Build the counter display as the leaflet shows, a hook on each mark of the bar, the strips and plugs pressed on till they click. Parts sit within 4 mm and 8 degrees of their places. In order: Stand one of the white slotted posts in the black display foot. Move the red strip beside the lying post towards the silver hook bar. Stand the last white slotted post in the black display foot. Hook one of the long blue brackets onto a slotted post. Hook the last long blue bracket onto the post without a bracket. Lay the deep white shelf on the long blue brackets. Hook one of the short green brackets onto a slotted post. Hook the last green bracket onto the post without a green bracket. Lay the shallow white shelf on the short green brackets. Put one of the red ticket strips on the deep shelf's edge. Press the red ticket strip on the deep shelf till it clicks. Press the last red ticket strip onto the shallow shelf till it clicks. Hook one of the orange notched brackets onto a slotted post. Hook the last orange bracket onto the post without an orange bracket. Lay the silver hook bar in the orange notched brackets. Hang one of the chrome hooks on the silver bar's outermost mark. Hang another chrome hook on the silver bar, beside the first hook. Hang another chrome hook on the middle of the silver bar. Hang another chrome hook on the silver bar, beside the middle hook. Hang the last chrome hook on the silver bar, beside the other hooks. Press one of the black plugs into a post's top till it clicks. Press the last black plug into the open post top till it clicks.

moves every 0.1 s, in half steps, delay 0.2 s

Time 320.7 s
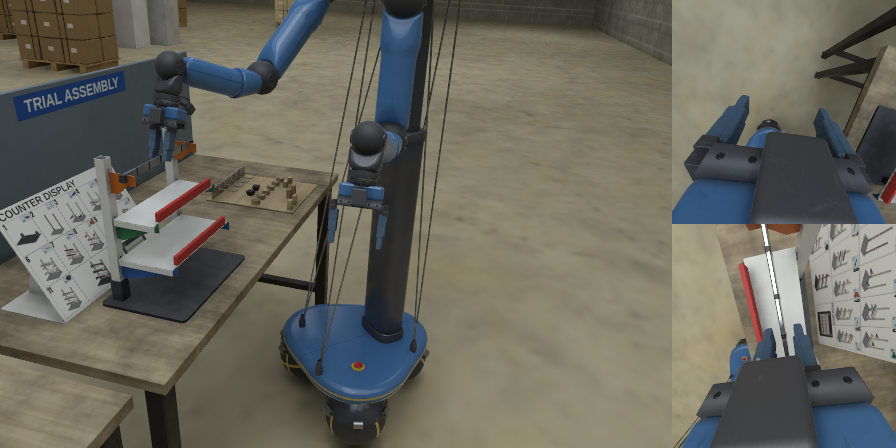C525 R395612574490594468403499526028e450573655 L519635511492594466401497516094e543601606

R466456528501512496500
R444472547499522492500
R427488563498530488500
R430500574500534488500
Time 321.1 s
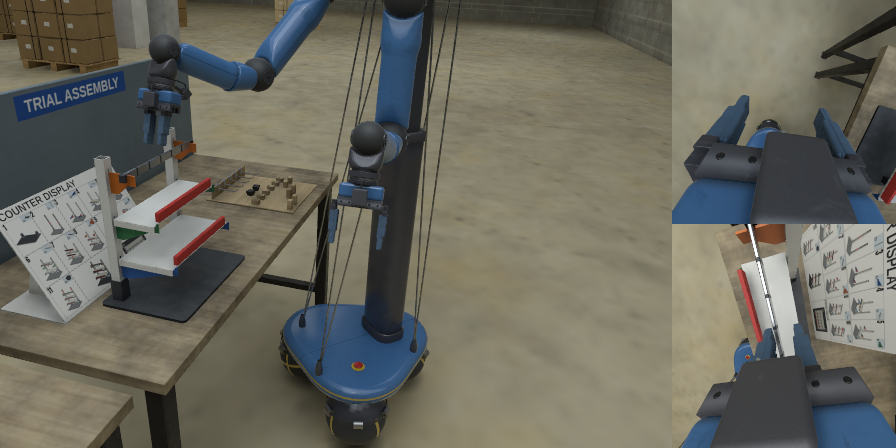C525 R390602578490594468405501532028e447571655 L519635511492594466401497516094e543601606

R440502579500534488500
R449508582498534488500
R457514585498534488500
R465518586498534488500
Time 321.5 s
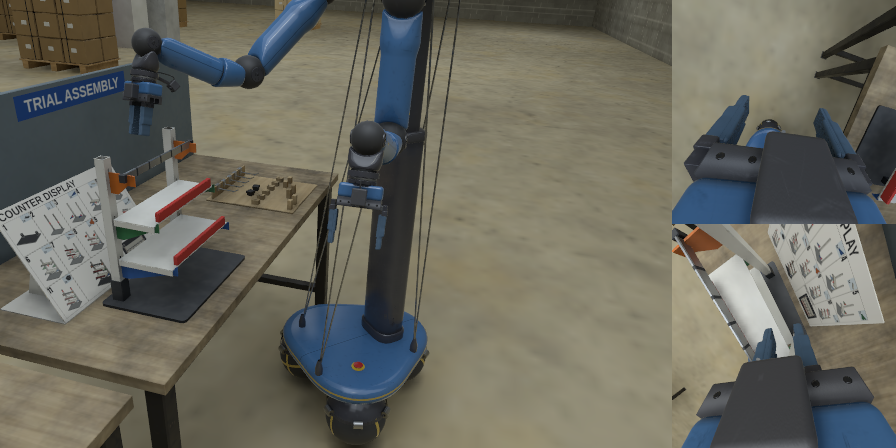C525 R375602594492595469417510555028e440570661 L518635511492594466401497516094e543601606

R469520585498536488500
R473522585498536486500
R477524584498534486500
R479524586496534487500
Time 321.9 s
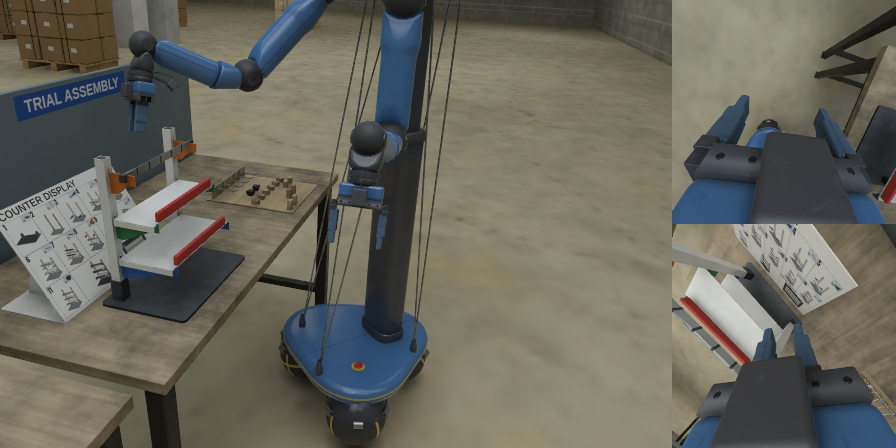C525 R368606613493595469436519574028e437574671 L519635511492594466401497516094e543601606

R485528587496534485500
R491528586496534485500
R495528584496534487500
R498532580496532487500
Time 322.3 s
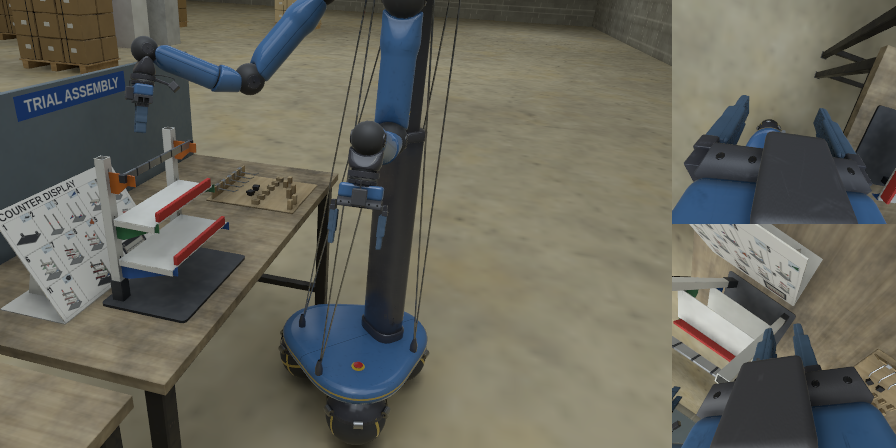C525 R364612632495595468460528587028e437579682 L519635511492594466401497516094e543601606

R500534579496532485500
R504536579496534485500
R508536580496534485500
R508536580496534485500
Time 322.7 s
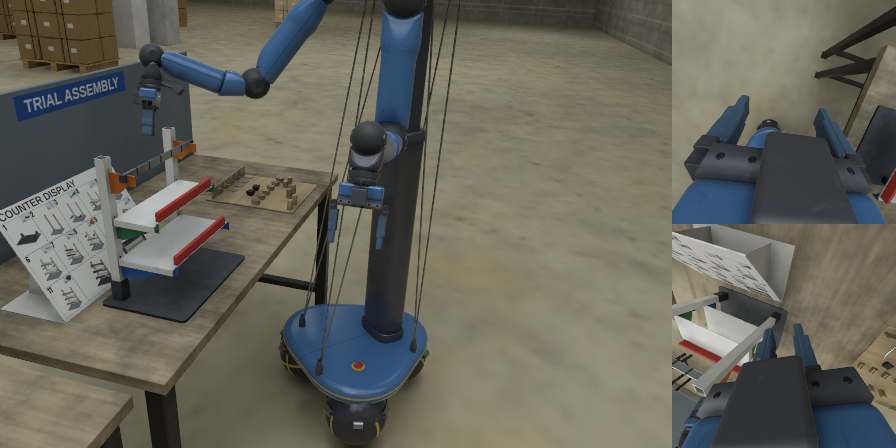C525 R363619650496594465487534593028e440584691 L519635511492594466401497516094e543601606

R506534577494534487500
R508534578494534487500
R510534576494532485500
R515536574496532485500
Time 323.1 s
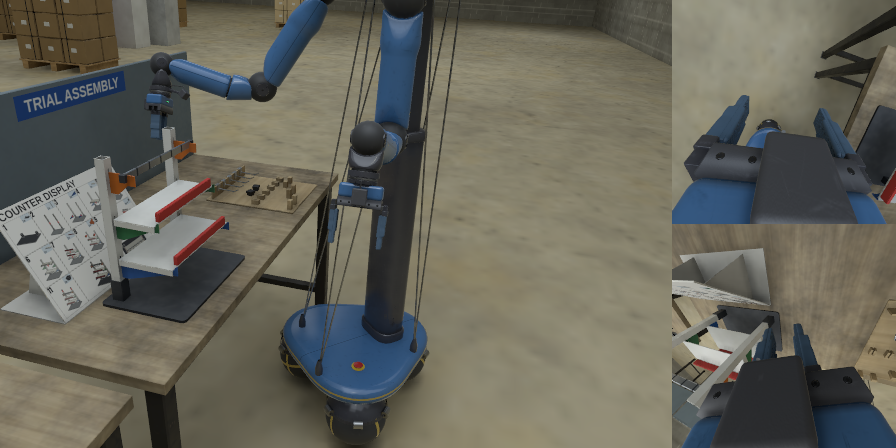C525 R365627668497592462515538591028e444588700 L519635511492594466401497516094e543601606

R519536571494534485500
R522536567494534485500
R524536568494532485500
R524536564494532487500
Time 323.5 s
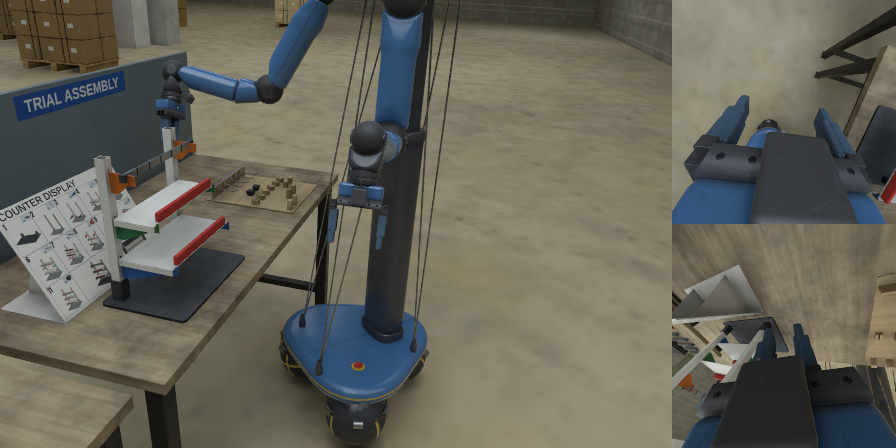C525 R369635684497591458542539582028e449591707 L519635511492594466401497516094e543601606

R524540562494534487500
R527540560494534485500
R529540558492532485500
R527540554492532485500
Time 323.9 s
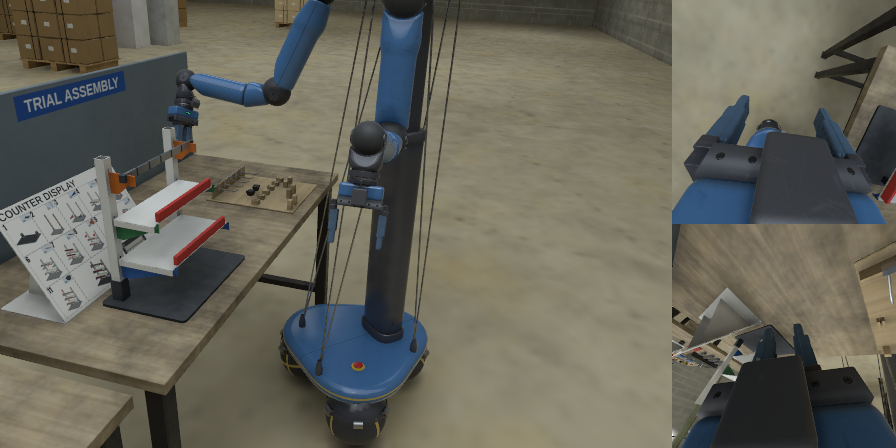C525 R374644698496589454565537566028e455594712 L519635511492594466401497516094e543601606

R526540550492534485500
R526536548494534487500
R528536546494532485500
R529536542492532485500
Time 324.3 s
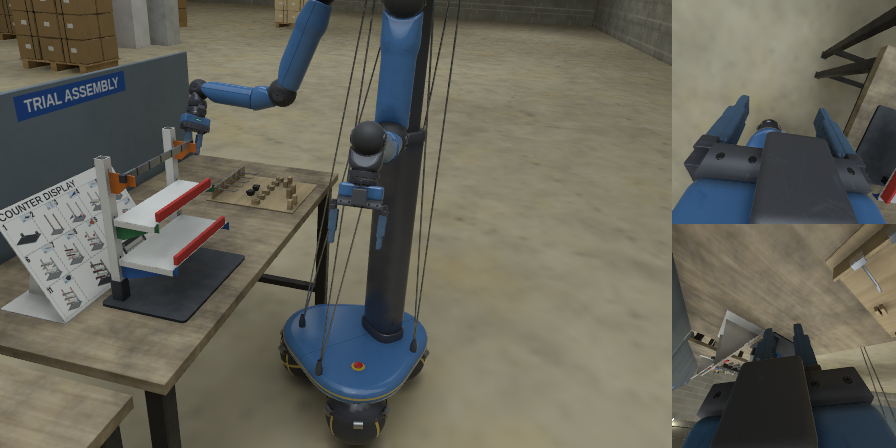C525 R380653710494586450584532545028e460595716 L519635511492594466401497516094e543601606

R527534540492532487500
R527532538492532487500
R528532536490532485500
R528532532490534485500
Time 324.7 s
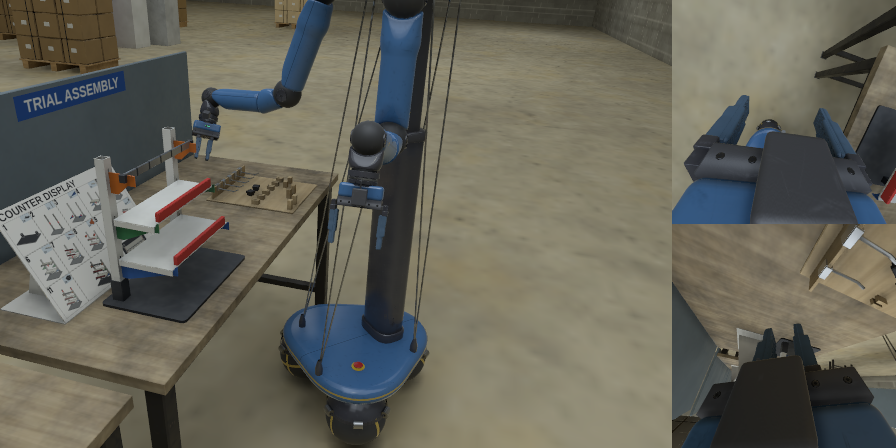C525 R387661719490584446595524521028e464596718 L519635511492594466401497516094e543601606

R527532528492534485500
R527534522492532487500
R528532520490530487500
R524526517491526489500
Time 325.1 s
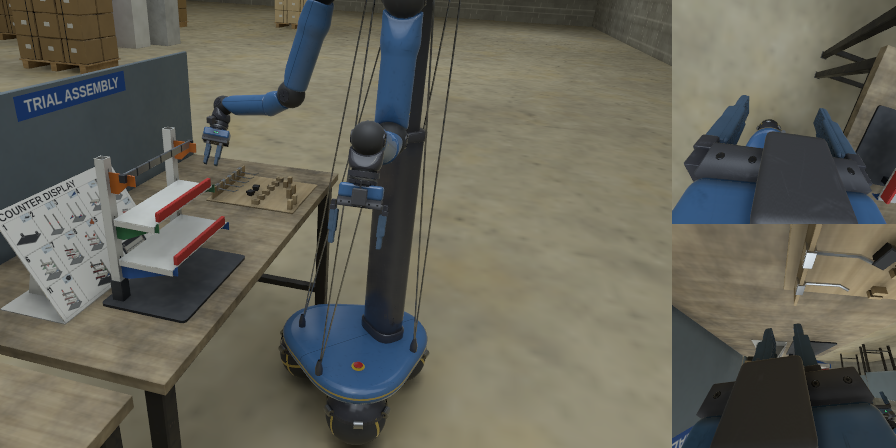C525 R393668726485581443599514494028e467597720 L519635511492594466401497516094e543601606

R519520512495520491500
R511512505497512494500
hold
hold
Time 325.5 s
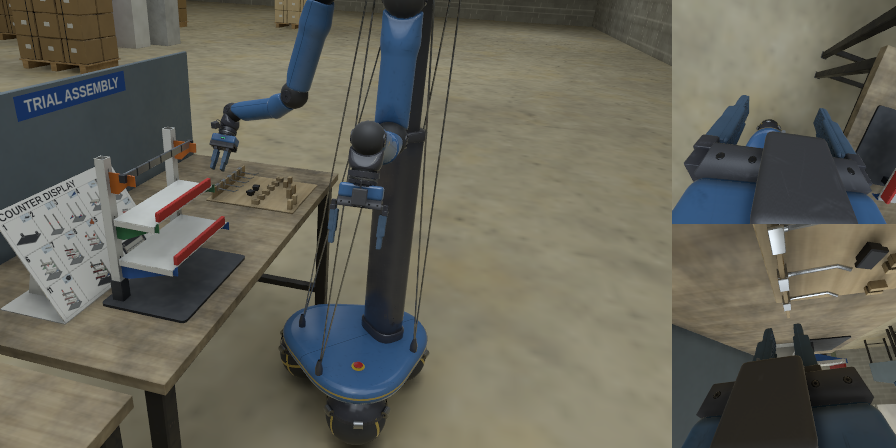C525 R398673729481579441597505476028e470598721 L519635511492594466401497516094e543601606

hold
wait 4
R503520492500502502504
R504540486
R506542485
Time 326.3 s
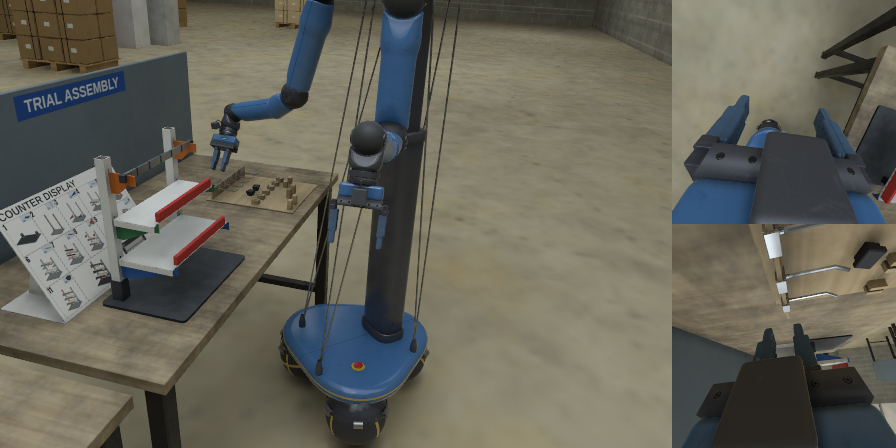C525 R398673729481579441597504475028e470598721 L519635511492594466401497516094e543601606

R503534490
R501532492
R499528494
R499526494
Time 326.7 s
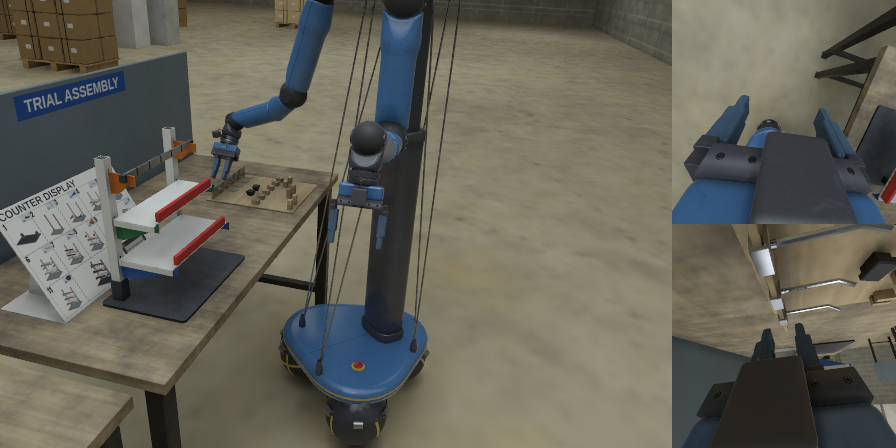C525 R398682726480579441597505475032e468597722 L519635511492594466401497516094e543601606

R499524496
R498514498
hold
hold
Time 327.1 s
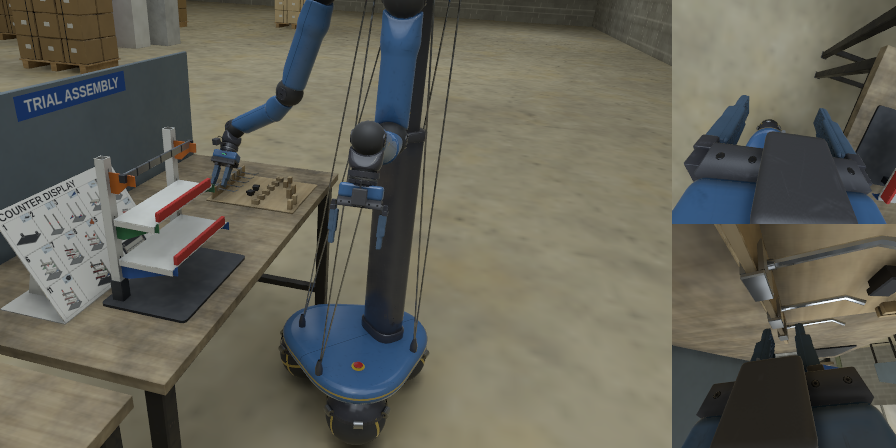C525 R398688725480579441597505475032e465596724 L519635511492594466401497516094e543601606

hold
R500500500502500500468
hold
hold
hold
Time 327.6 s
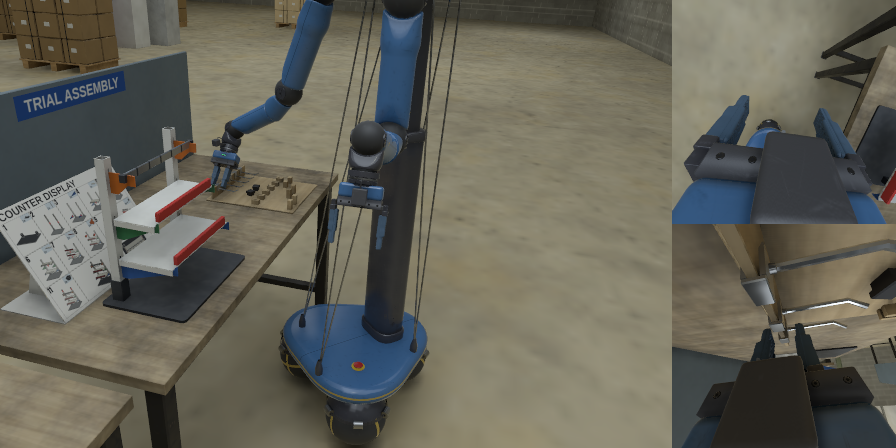C525 R398689725480579442597506475032e464596724 L519635511492594466401497516094e543601606

hold
hold
R502500500
hold
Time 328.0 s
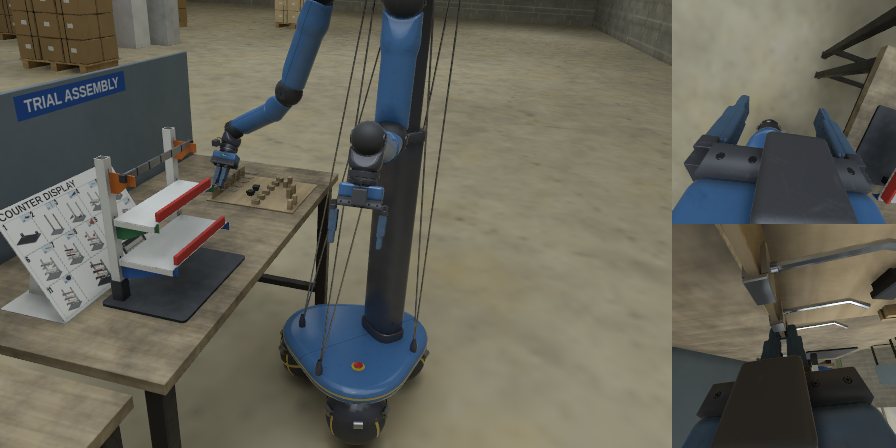C525 R398689725480579442597506475012e464596724 L519635511492594466401497516094e543601606

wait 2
R502478500
R502454498
R503436480
R505430458498500500500
R509436431498500498500
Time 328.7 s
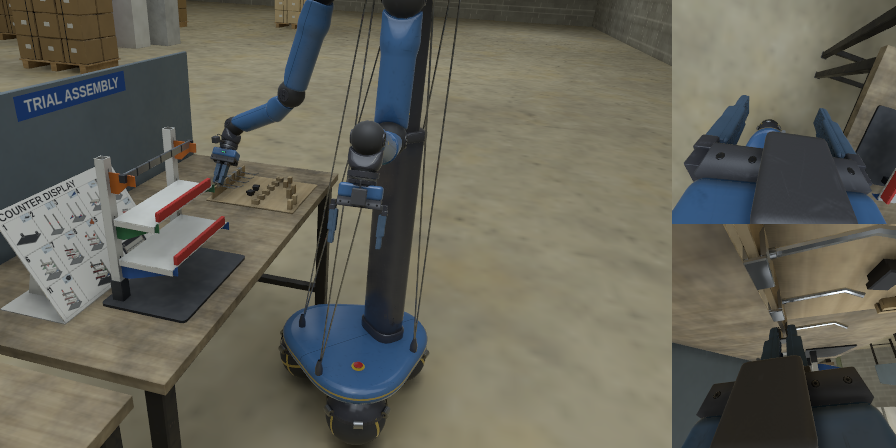C525 R398684725480579442597506474012e468597721 L518635511492594466401497516094e543601606

R511446411
R514450403
R518446404498500500500
R520444408
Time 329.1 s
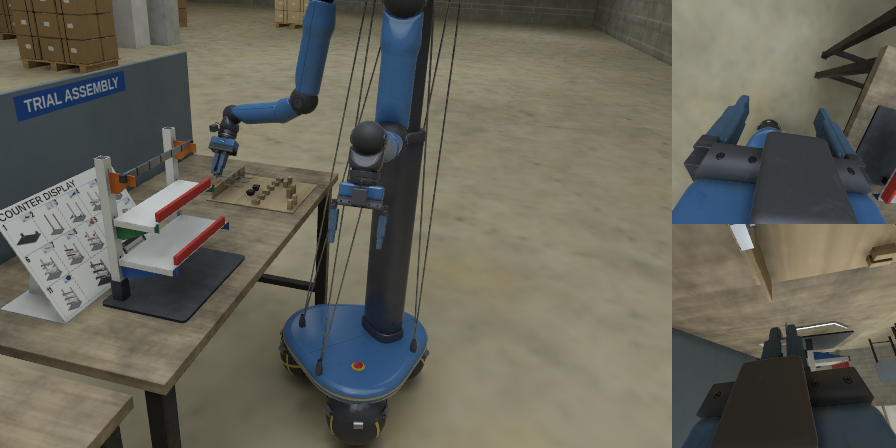C525 R400669708481580443597504474012e483601710 L519635511492594466401497516094e543601606

R522442410498500498500
R522440410
R521438412
R519436414
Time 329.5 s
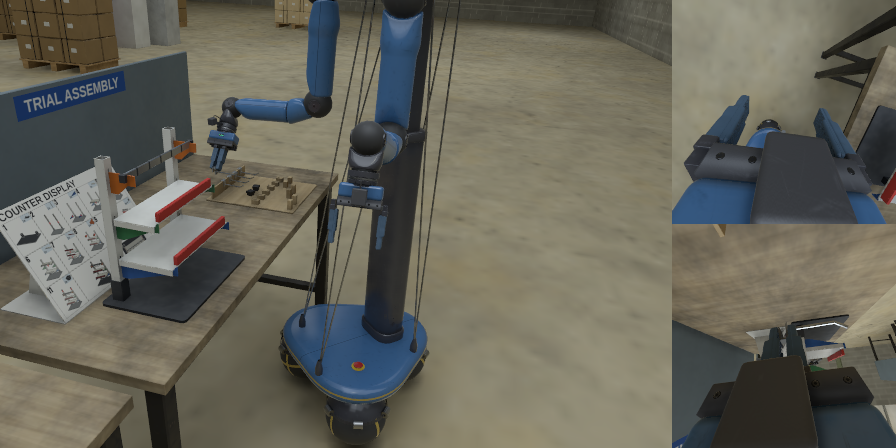C525 R404659691482580443597503474012e492601707 L519635511492594466401497516094e543601606

R519434416
R518432420
R518430420496500498500
R517428417
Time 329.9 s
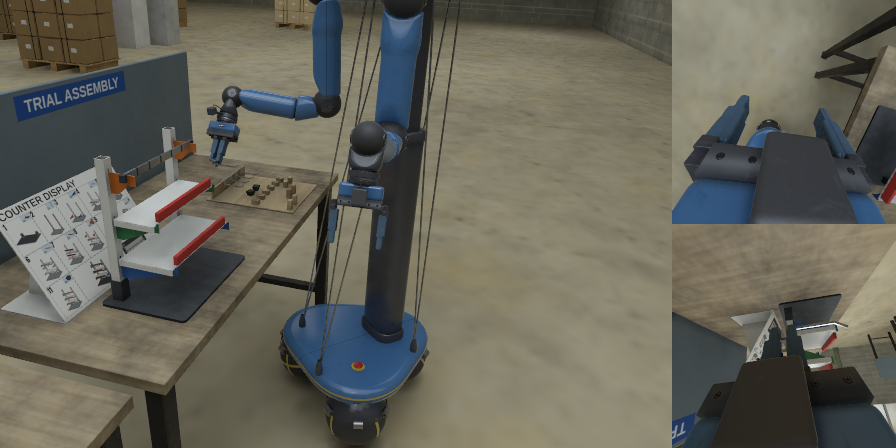C525 R409645672482580443597503474012e499601707 L519635511492594466401497516094e543601606

R515428415
R515430415
R515432417
R511434417498498498500
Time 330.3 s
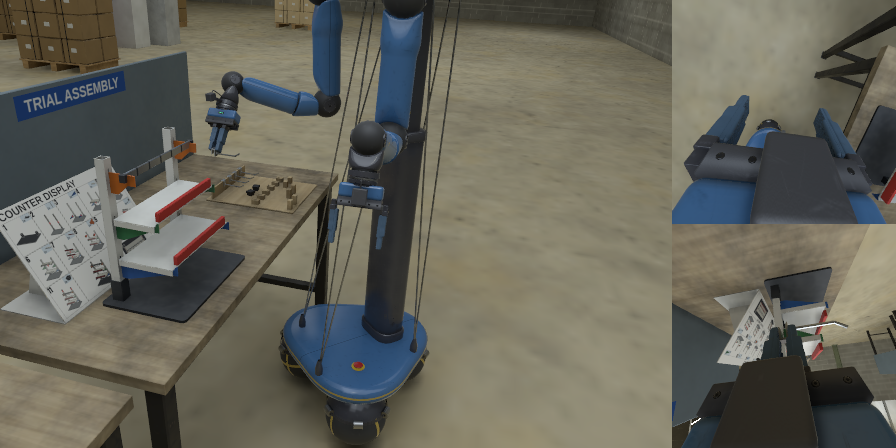C525 R413630654483580442596502474012e497601709 L519635511492594466401497516094e543601606

R505436416
R501438413
R499440411
R498444407
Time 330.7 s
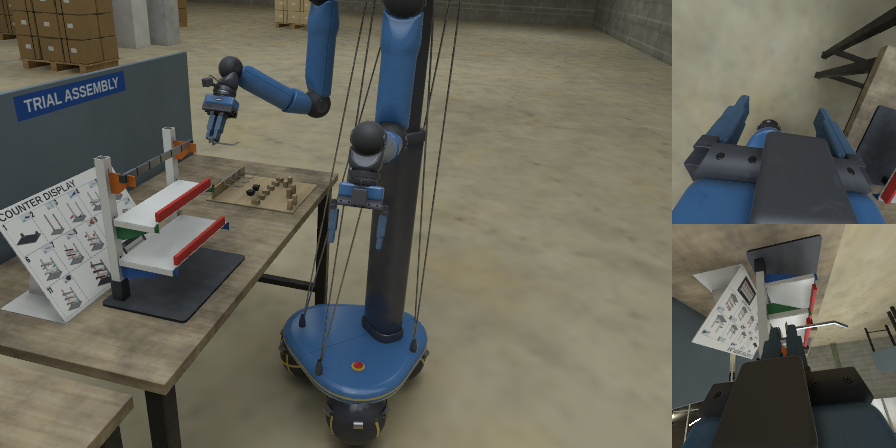C525 R415615636484580442597501474012e488601705 L519635511492594466401497516094e543601606

R496450403
R492456402
R486458403
R482466403
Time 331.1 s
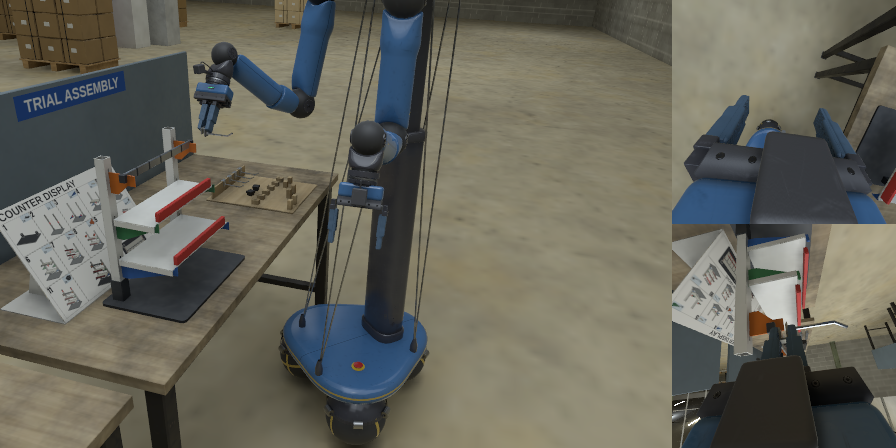C525 R414602612484580442597501474012e472598690 L519635511492594466401497516094e543601606

R478472400498500500500
R470482401
R464492403
R458502404
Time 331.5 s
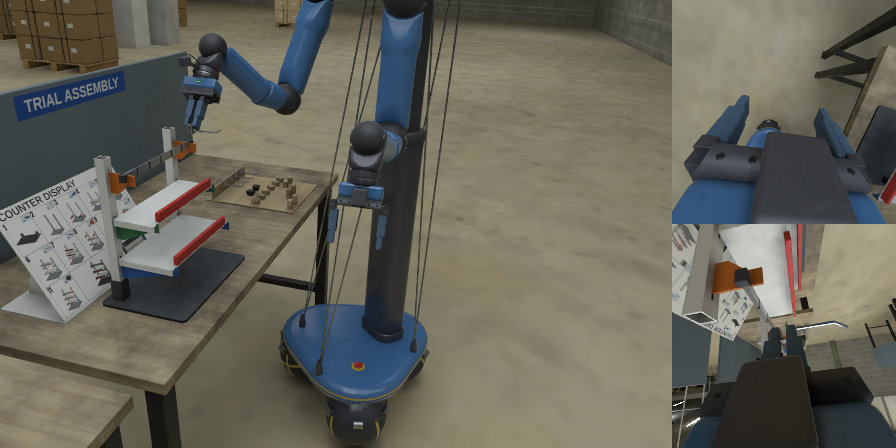C525 R411596593484580441597500474012e464592678 L519635511492594466401497516094e543601606

R454510405
R451518409
R452526417
R460526436
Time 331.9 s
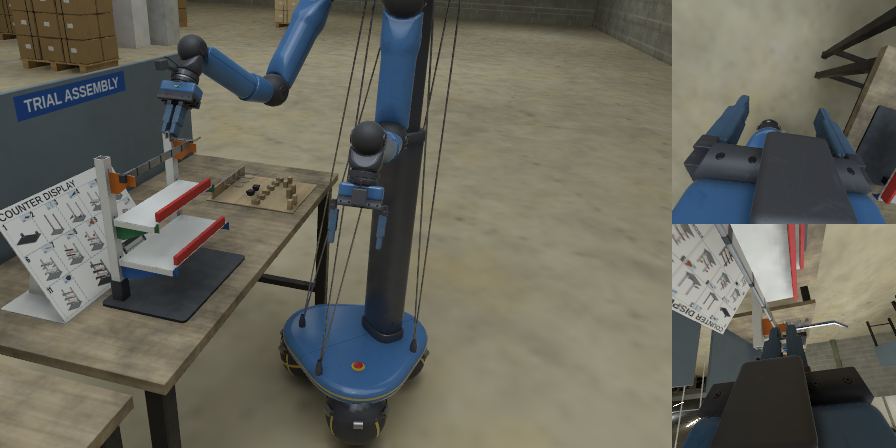C525 R402596572484580441597500475012e456582663 L519635511492594466401497516094e543601606

R469520456
R484510480
R494504497
hold
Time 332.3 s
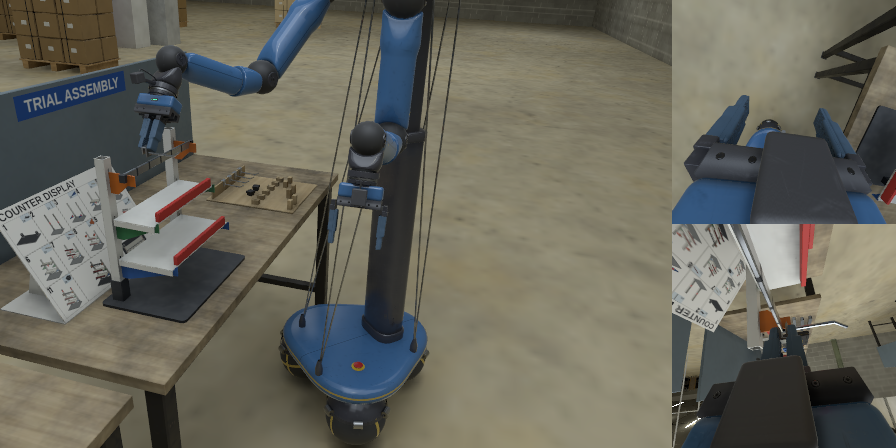C525 R394601556484579441597500475012e450571653 L519635511492594466401497516094e543601606

hold
hold
hold
hold
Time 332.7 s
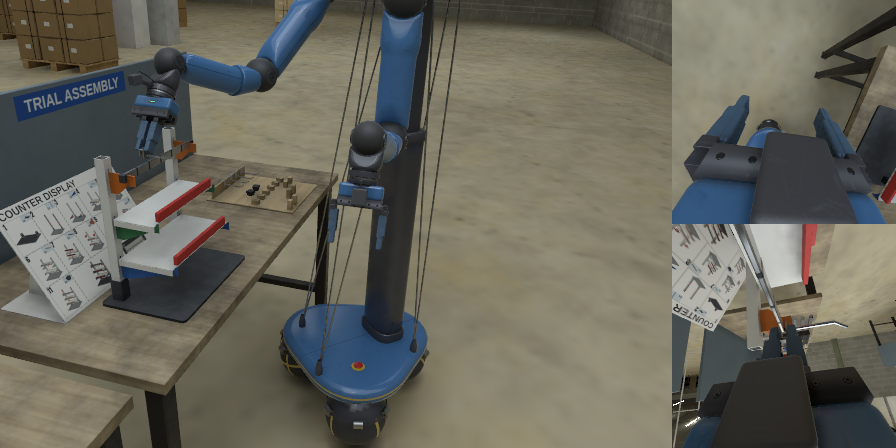C525 R393602556484579441597501474012e449570653 L519635511492594466401497516094e543601606

R498500500
hold
hold
hold
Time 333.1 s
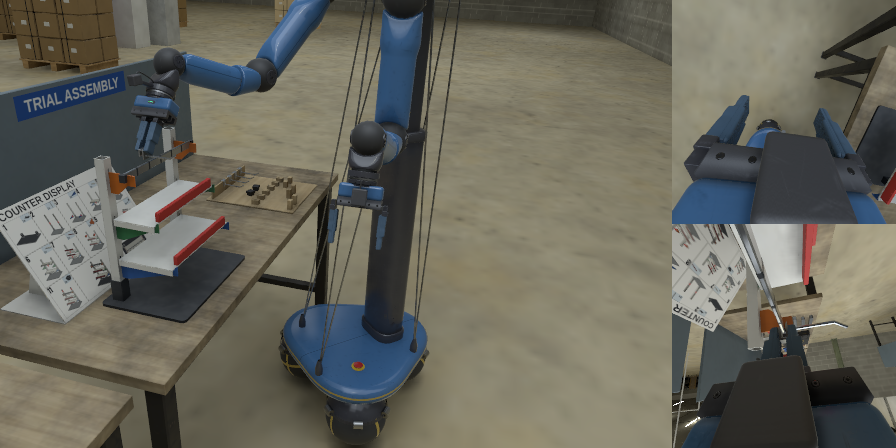C525 R393602556484579441597500474012e449570653 L519635511492594466401497516094e543601606

R495506489
R491512477
R489512474500500498500
R491510479
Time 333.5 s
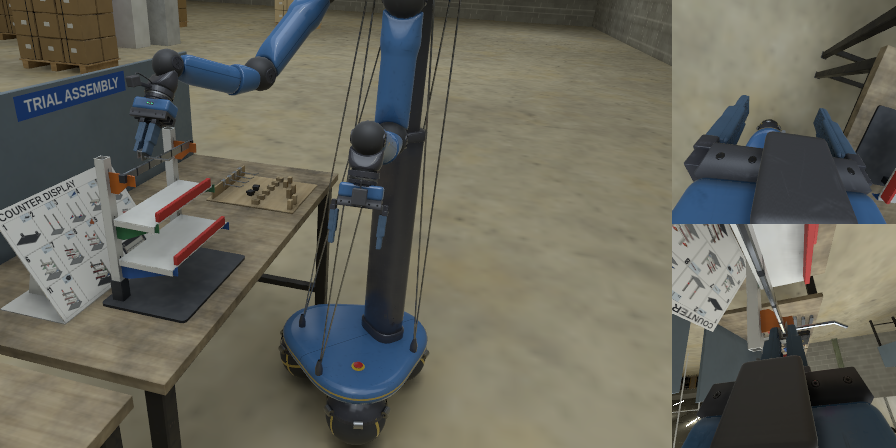C525 R392603554484579441597500474012e449569652 L519635511492594466401497516094e543601606

R493514489
R498518498
R496512501
R494506503
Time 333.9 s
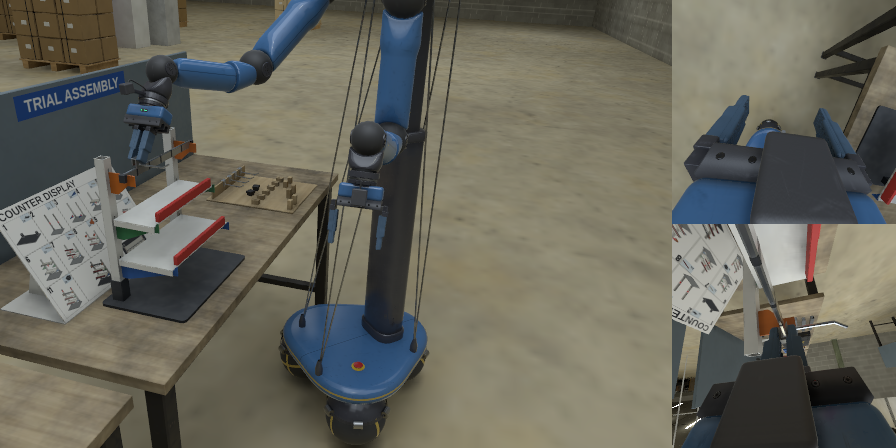C525 R390607550485579441597500474012e447564649 L519635511492594466401497516094e543601606

R494506503
R498512502
R500516500
R500516502
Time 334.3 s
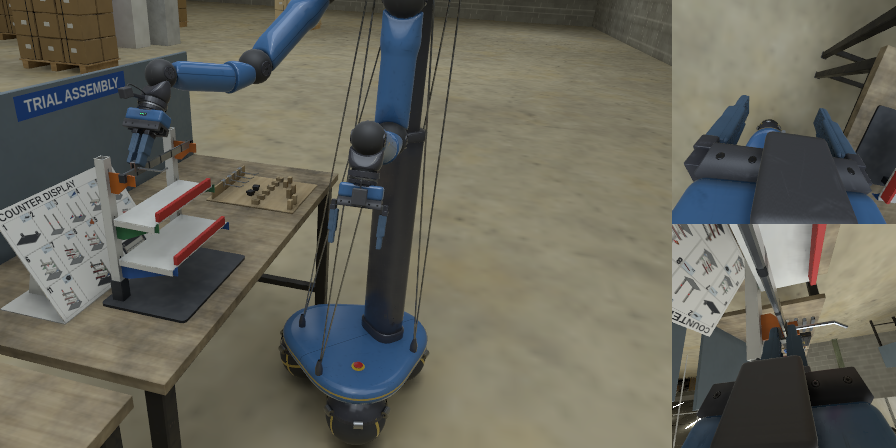C525 R389608551485579441597499474012e446564649 L519635511492594466401497516094e543601606

R502512502
R502508502
hold
hold
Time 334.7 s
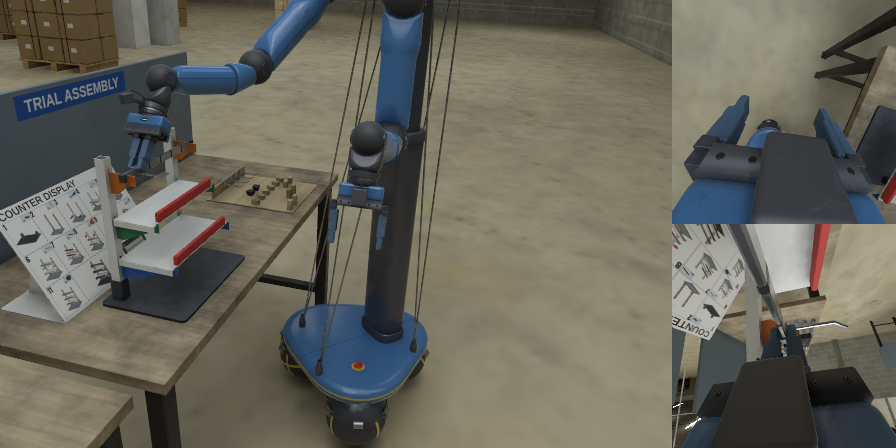C525 R389611551485579441597500474012e446564649 L519635511492594466401497516094e543601606

R500504500
hold
R500500500500500500500
hold
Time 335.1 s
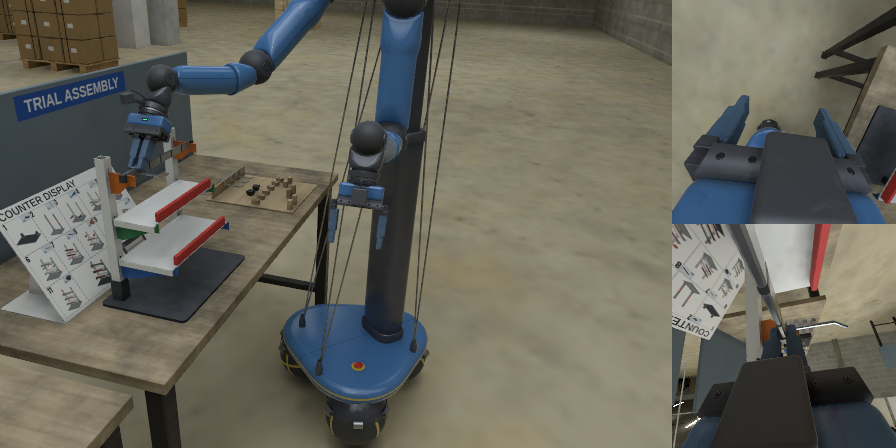C525 R389611551484579441597500474012e446564649 L519635511492594466401497516094e543601606

hold
hold
R500500500500500500520
hold
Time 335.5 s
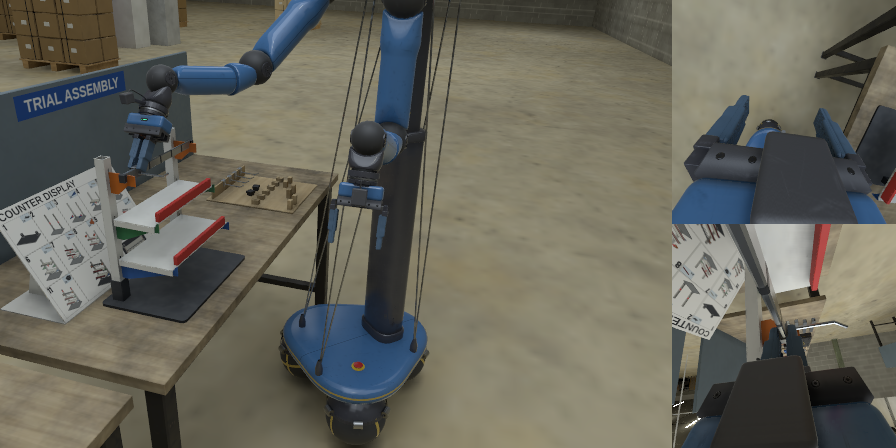C525 R389611551484579441597500474012e446565649 L519635511492594466401497516094e543601606

hold
hold
hold
hold
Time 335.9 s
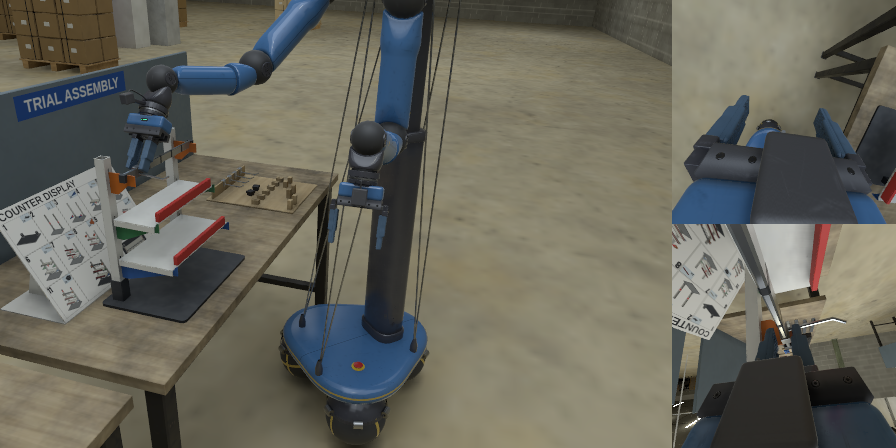C525 R389612551485579441597500474030e446564649 L519635511492594466401497516094e543601606

hold
R500480502
R501458504
R505452527
R509456558502502498500
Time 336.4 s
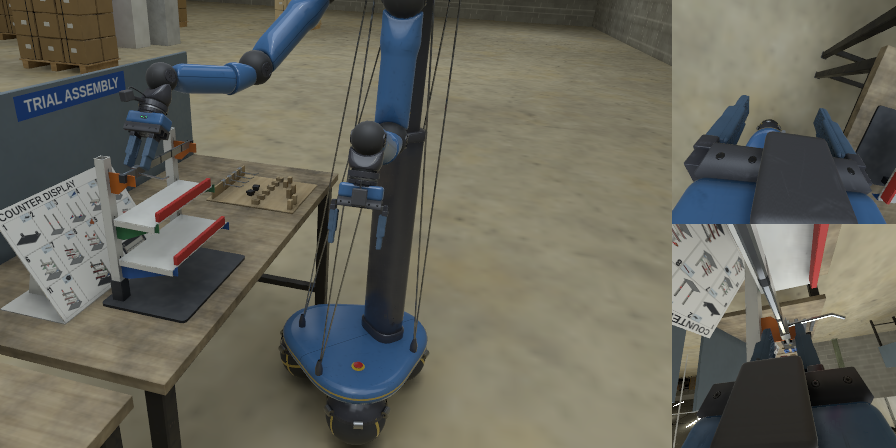C525 R389608551484579441597500474032e446565649 L519635511492594466401497516094e543601606

R513464584
R515470601502500498500
R512476608504500499500
R512476608
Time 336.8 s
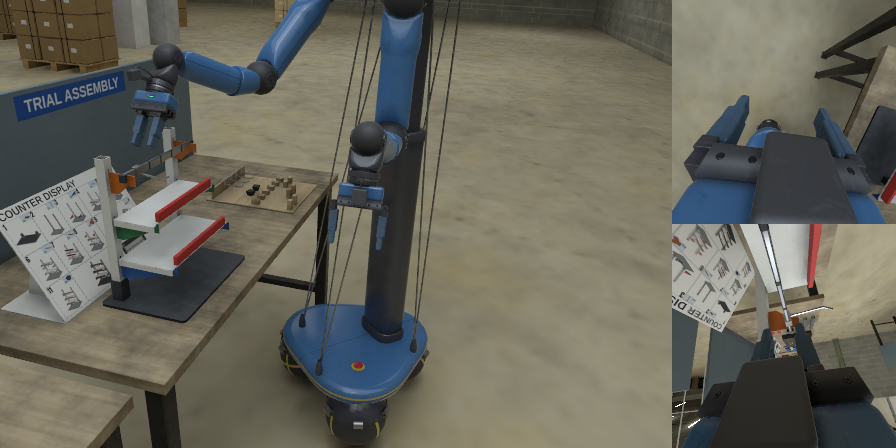C525 R391599565484580442596500473032e449573656 L519635511492594466401497516094e543601606

R510482608504498499500
R506486608506498499500
R504494609506500499500
R504502613506500499500
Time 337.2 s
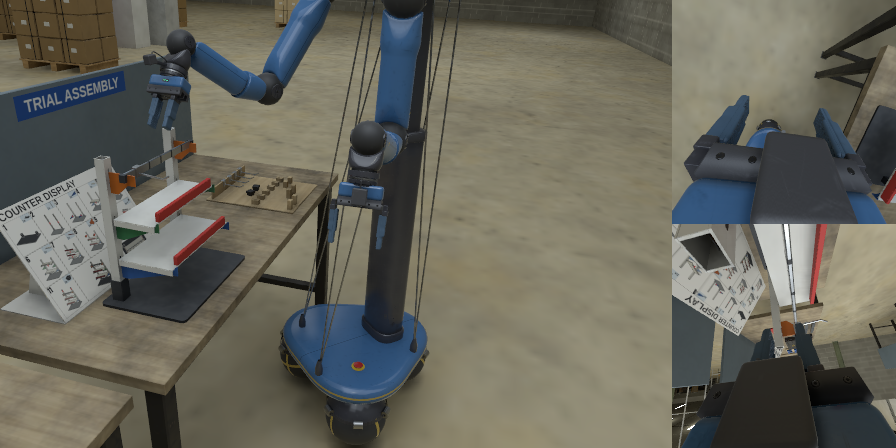C525 R394594588485581444596500474032e452583669 L519635511492594466401497516094e543601606

R502512611506500499500
R498524609506500499500
R495540602506500499500
R494554596506500499500
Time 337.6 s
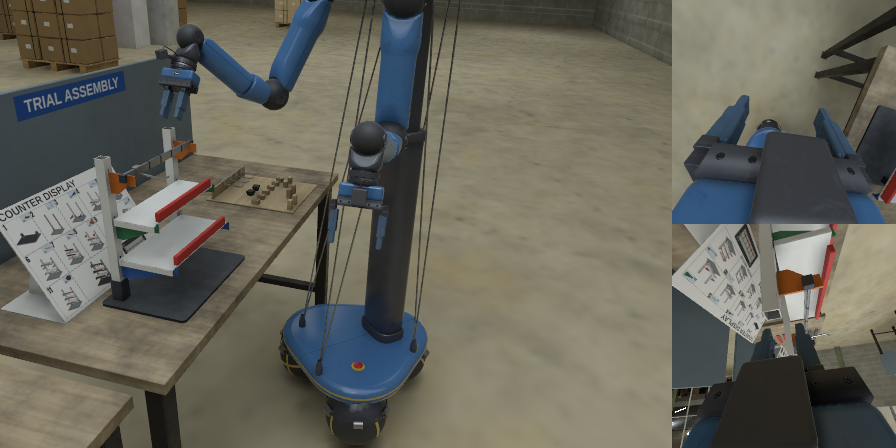C525 R394595613484583447596501473032e456590681 L519635511492594466401497516094e543601606

R497568588508500499500
R500578579508500501500
R505584569506500501500
R512588564506500501500
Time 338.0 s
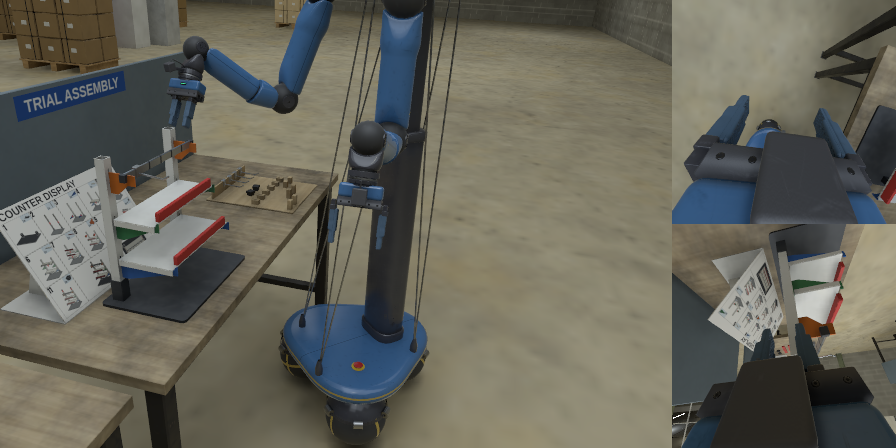C525 R393608633485586451596502473032e463595692 L519635511492594466401497516094e543601606

R514576552
R513558538504500501500
R507534521
hold
